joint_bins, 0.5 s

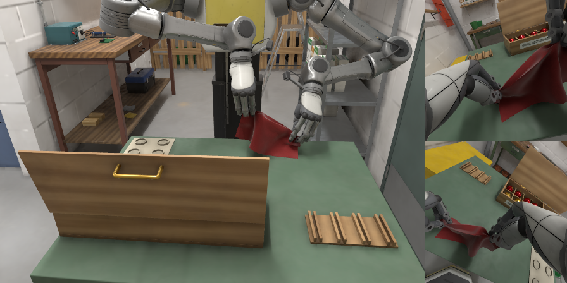R joints 84 31 -92 128 51 -84 122, 482 65 146, -19 8 -98, 98 0 -19, 0, tips 17 41 134, 26 52 135, 6 52 135, -11 51 132. L joints 12 62 -57 137 -4 -62 98, 468 207 54, 14 -34 -93, -98 -15 -9, 0, tips 18 -45 134, 26 -55 136, 4 -52 135, -11 -51 131. Torso joints 785. Base. Camera 1416 73 539, -88 -12 -47, -11 99 -3

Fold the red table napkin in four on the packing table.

128 128 128 128 128 128 128 0 128 128 128 128 128 128 128 128 128 128 128 128 175 152 128 144 213 101 105 0 128 128 128 128 128 128 128 128 128 128 128 128 128 128 128 128
